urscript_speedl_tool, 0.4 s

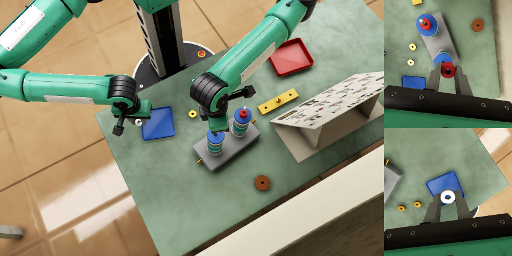R -220 948 392, 0 100 0, -100 0 7, 26. L 51 848 339, 20 98 2, 8 0 -100, 25. Base. Camera 1155, -4 93 36, 100 5 0

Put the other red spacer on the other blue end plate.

speedl(in_tool([0.000, 0.000, 0.000, 0.00, 0.00, 0.00]), a=5) # right
rq_move(254) # right
speedl(in_tool([-0.038, -0.012, 0.039, 0.00, -0.02, 0.00]), a=5) # left
rq_move(228) # left
set_base([0.000, 0.000, 0.000])
